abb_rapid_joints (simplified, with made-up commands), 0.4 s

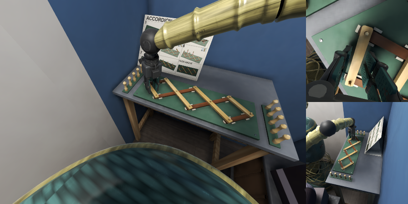R joints 127 1 71 107 124 65 39, 502 251 27, 0 0 -100, 80 -59 0, 32. Torso joints 455. Base. Camera 118 36 436, 56 30 -77, 47 -88 0
MoveAbsJ [127.3,0.6,70.6,107.5,123.9,64.6,38.8], v10, fine, tool0;
g_MoveTo 31.5;
Set_torso [454.7];
Set_base [0.0,0.0,0.0];

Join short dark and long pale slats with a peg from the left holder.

MoveAbsJ [128.0,0.9,71.6,106.9,124.9,65.8,38.4], v30, fine, tool0;
Set_base [-0.1,0.0,0.0];
